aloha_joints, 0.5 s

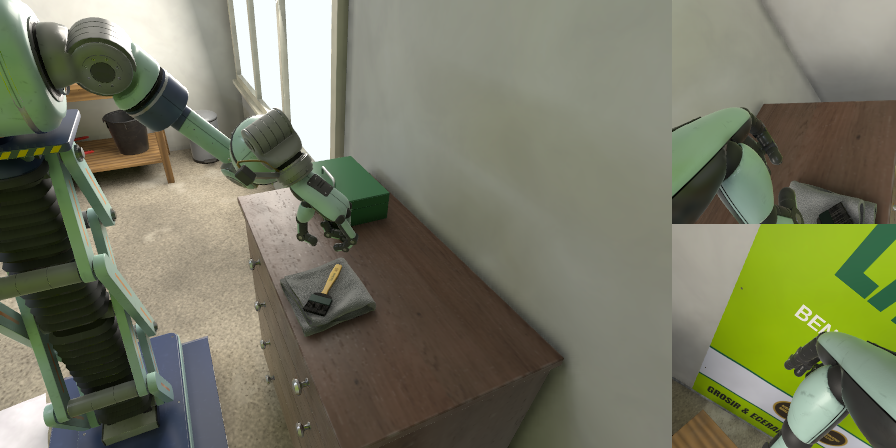R joints 124 7 -82 98 88 -98 90, 445 87 506, 0 0 -100, 100 0 0, 96, tips 15 -12 123, 21 106 124, 4 106 125, -13 107 122. L joints -13 38 34 132 23 -102 39, 361 519 180, -1 1 -100, -68 -73 0, 17, tips 17 -25 107, 17 -69 108, 6 -43 74, -10 -40 66. Torso joints 486. Camera 861 319 609, -75 33 -57, 39 92 2
[-0.228, 0.658, 0.597, 2.302, 0.399, -1.779, 0.689, 0.17, 0.017, -0.025, 0.107, 0.017, -0.069, 0.108, 0.006, -0.043, 0.074, -0.010, -0.040, 0.066, 2.173, 0.122, -1.437, 1.705, 1.530, -1.706, 1.576, 1.00, 0.015, -0.012, 0.123, 0.021, 0.106, 0.124, 0.004, 0.106, 0.125, -0.013, 0.107, 0.122, 0.486]

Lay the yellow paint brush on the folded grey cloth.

done
